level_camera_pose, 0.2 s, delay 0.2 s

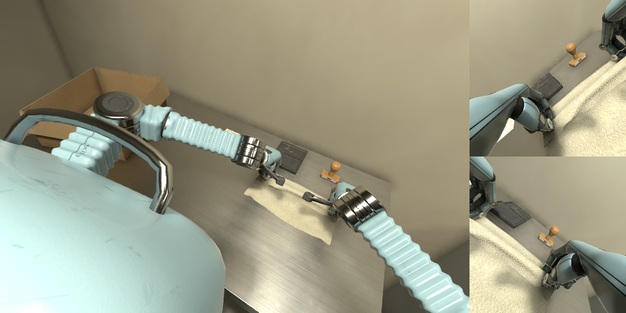R 334 537 375, -4 100 -7, 55 8 83, 0, tips 16 83 125, 25 97 127, 7 97 127, -11 93 123, -28 95 106. L 154 539 497, -5 100 -7, -55 -9 -83, 0, tips 16 -82 125, 24 -97 127, 6 -98 126, -11 -96 122, -27 -99 107. Camera 1462, 6 68 73, 100 -9 0
R584634344496600493555508583000t500500500i500500500m500500500r500500500l500500500 L538635374495600493445491417000t500500500i500500500m500500500r500500500l500500500

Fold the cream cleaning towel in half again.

R583635344498600498555503583000t501504499i500497499m499498499r500501500l500501500 L538635374498600497445496417000t500499500i500501500
